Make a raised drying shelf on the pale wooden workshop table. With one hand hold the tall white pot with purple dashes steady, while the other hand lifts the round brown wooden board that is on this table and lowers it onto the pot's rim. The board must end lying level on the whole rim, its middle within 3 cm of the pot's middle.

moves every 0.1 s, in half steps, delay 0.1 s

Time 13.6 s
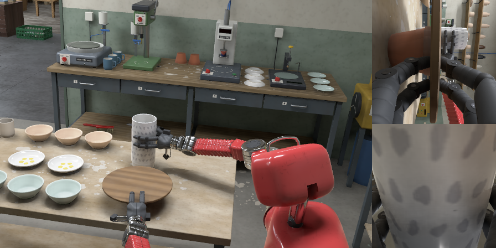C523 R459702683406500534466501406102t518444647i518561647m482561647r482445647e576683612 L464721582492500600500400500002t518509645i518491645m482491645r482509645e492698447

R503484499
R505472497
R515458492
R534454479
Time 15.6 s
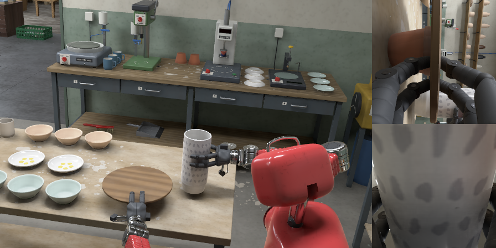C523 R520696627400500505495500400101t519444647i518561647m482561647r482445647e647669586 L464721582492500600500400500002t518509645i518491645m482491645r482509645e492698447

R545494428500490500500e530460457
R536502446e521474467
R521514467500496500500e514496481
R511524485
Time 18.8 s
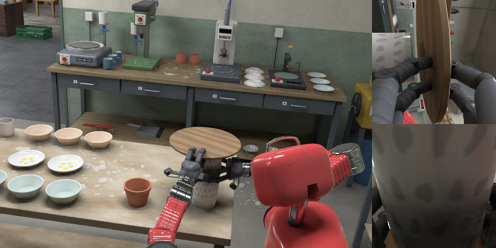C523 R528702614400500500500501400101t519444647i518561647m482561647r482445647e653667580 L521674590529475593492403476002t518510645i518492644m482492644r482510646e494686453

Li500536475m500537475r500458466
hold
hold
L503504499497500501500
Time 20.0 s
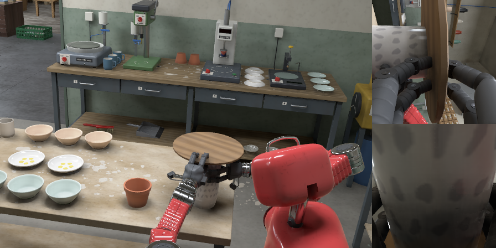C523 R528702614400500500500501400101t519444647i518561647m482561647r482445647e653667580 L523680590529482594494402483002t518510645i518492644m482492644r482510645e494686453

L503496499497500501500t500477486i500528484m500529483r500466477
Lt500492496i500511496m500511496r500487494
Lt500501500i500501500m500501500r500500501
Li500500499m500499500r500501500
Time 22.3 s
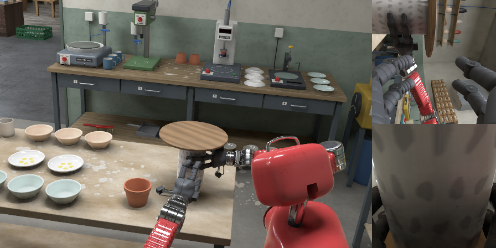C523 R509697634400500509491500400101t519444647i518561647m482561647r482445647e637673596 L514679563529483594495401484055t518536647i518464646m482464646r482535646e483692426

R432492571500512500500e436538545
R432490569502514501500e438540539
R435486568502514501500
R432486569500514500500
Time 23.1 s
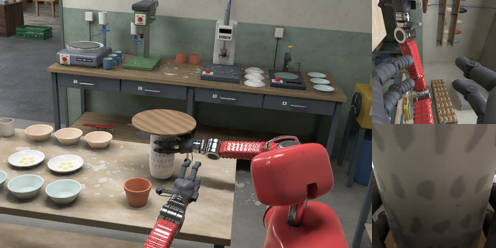C523 R478698666404500527473500404101t518444648i518561647m482561647r482445647e603682611 L514679563529483594495401484055t518536647i518464646m482464646r482535646e483692426

R443492562500510500500
R455492551499508502500
R473498533
R488510513
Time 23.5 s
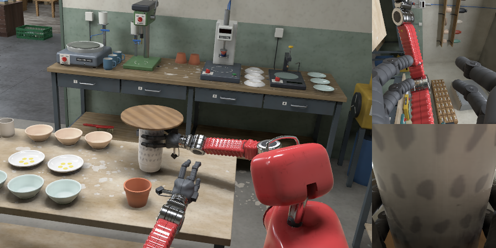C523 R466699679406500533467500406101t518444648i518561647m482561647r482445647e587683613 L514679563529483594494401484055t518536647i518464646m482464646r482535646e483692426

R497514503
R502508501
hold
R504502499
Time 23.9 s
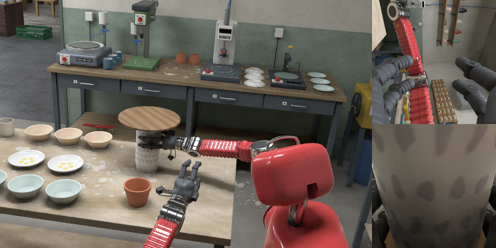C523 R465702681406499534466500406101t518444647i518561647m482561647r482445647e585684613 L514679562529483594494401484055t518536647i518464646m482464646r482535646e483692426

hold
hold
hold
hold
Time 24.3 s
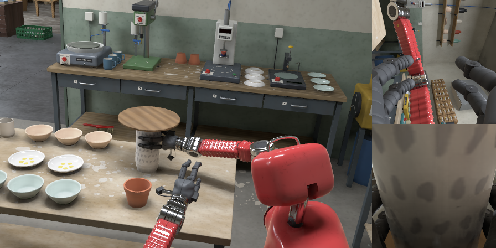C523 R464702681406499534466500406101t518444647i518561647m482561647r482445647e584684613 L514679562529483594494401484055t518536647i518464646m482464646r482535646e483692426

hold
L504494499
hold
hold
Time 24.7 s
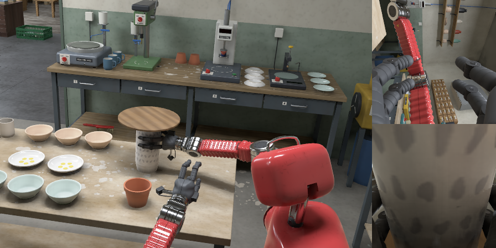C523 R464702681406499534466500406101t518444647i518561647m482561647r482445647e584684613 L515679562529483594495401484055t518536647i518464646m482464646r482535646e483692426

L503496499
hold
R507504498t500516501i501468500m501468500r501530499
Rt500499500i500500501m500500501r500500501
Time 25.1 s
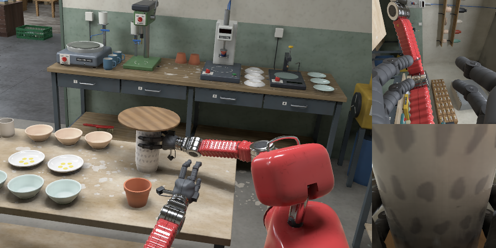C523 R464702681406499534466500406101t518444647i518561647m482561647r482445647e585684613 L515679562529483594495401484055t518536647i518464646m482464646r482535646e483692426

R507504498i500501500m500501500r500499500
R509504499
R511504497t500500501i500499500m500499500r500499500
R514502494i500501500m500501500
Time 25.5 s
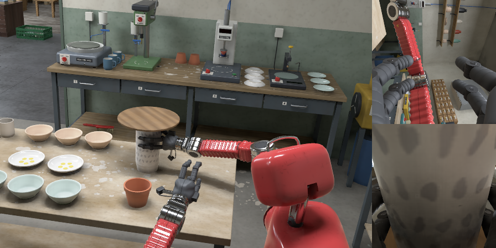C523 R465702680406499534466500406105t518442647i518563647m482563647r482442647e586684613 L515679562529483594495401484055t518536647i518464646m482464646r482535646e483692426

R528500490t500495500i500505500m500505500r500496500
R552498482t500489499i500509500m500509500r500488500
R575496473t500485499i500509500m500509500r500485500e580490491
R594498468r500488499e599494485 Le500504500
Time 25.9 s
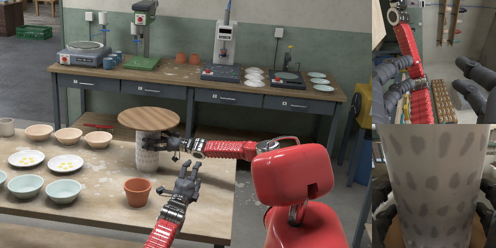C523 R473703678406500534466500406120t518434647i518570647m482570647r482434648e597682612 L515679562529483594495401484055t518536647i518464646m482464646r482535646e483693426

R599498464t500495499m500502500r500495499e603498478
R601494458
R593494462
R575496473
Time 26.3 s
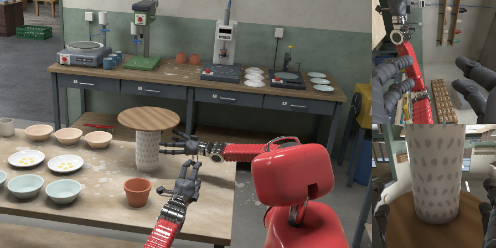C523 R495702670406499535465500406126t518426646i518574647m482574647r482426647e620681606 L515679562529483594495401484055t518536647i518464646m482464646r482535646e483693426

R549498484
R521498492
R505496497
hold
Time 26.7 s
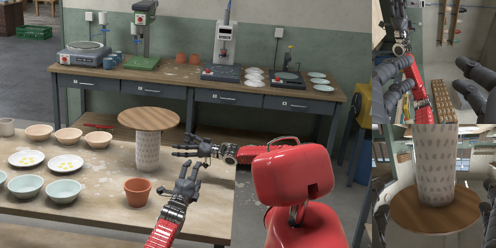C523 R504702667406500534466500406126t518426646i518574647m482574647r482426647e625679603 L515679562529483594495401484055t518536647i518464646m482464646r482535646e483693426

hold
hold
hold
hold
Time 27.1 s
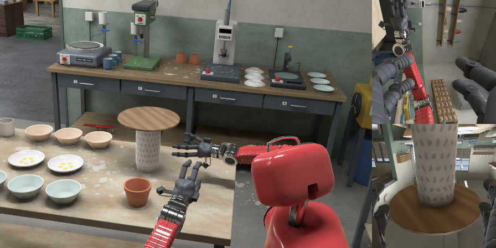C523 R504702667406500534466500406126t518426646i518574647m482574647r482426647e625679604 L515679562529483594495401484055t518536647i518464646m482464646r482535646e483693426

hold
hold
hold
hold
hold
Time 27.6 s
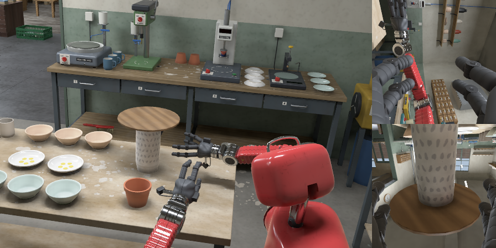C523 R504702667406500534466500406126t518426646i518574647m482574647r482426647e625679604 L515679562529483594495401484055t518536647i518464646m482464646r482535646e483693426

hold
hold
hold
hold
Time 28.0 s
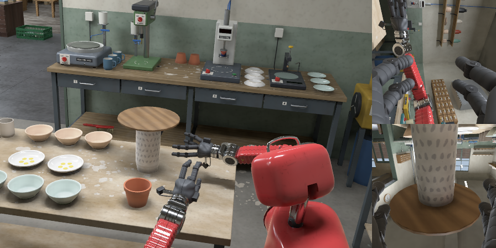C523 R504702667406500534466500406126t518426646i518574647m482574647r482426647e625679604 L515679562529483594495401484055t518536647i518464646m482464646r482535646e483693426

done
